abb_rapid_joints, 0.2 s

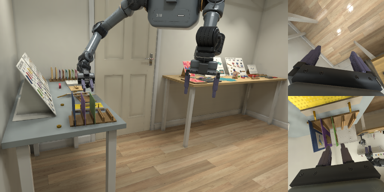R joints -13 58 -27 85 -9 26 36, 431 -361 136, 68 60 -42, -66 75 1, 32. L joints 26 -4 8 80 -27 -107 20, 565 234 227, 0 0 -100, 0 100 0, 94. Torso joints 698. Base. Camera 1318 238 397, -92 -28 -27, -31 95 6
T_ROB_R: MoveAbsJ [-12.8,58.0,-26.8,85.3,-9.2,26.4,36.4], vmax, fine, tool0;
T_ROB_R: g_MoveTo 32.0;
T_ROB_L: MoveAbsJ [25.9,-4.2,8.4,79.9,-26.6,-106.8,19.8], vmax, fine, tool0;
T_ROB_L: g_MoveTo 94.0;
Set_torso [698.0];
Set_base [0.0,0.0,0.0];

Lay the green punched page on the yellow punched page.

T_ROB_R: MoveAbsJ [-12.0,57.4,-27.3,84.9,-9.5,26.2,36.2], vmax, fine, tool0;
Set_base [0.0,0.1,0.0];
